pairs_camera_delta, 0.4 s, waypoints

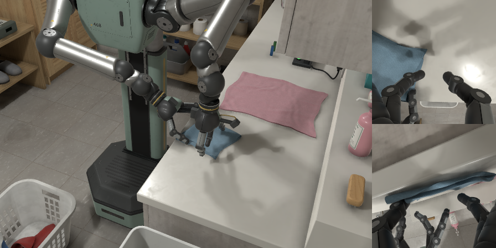R 25 20 1323, 75 66 6, 55 -66 51, 82, tips 0 -51 145, 23 103 129, 0 49 147, -23 103 129. L 60 72 1209, -4 80 60, -40 54 -75, 30, tips 0 25 145, 23 -102 129, 0 -23 147, -23 -102 129. Camera 1759, 3 -78 -62

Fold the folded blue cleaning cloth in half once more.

R: position x=+0 y=+1 z=+0 rotation rx=-0.1 ry=+0.0 rz=+0.1 grip=+1 thumb thumb_x=+0 thumb_y=-1 thumb_z=+0 index index_x=+0 index_y=-1 index_z=+0 middle middle_x=+0 middle_y=+0 middle_z=+0 ring ring_x=+0 ring_y=-1 ring_z=+1 | L: position x=-6 y=-5 z=+3 rotation rx=+0.2 ry=+0.0 rz=+0.0 grip=-1 thumb thumb_x=+0 thumb_y=+0 thumb_z=+0 index index_x=+0 index_y=+0 index_z=+0 middle middle_x=+0 middle_y=+0 middle_z=+0 ring ring_x=+0 ring_y=+0 ring_z=+0
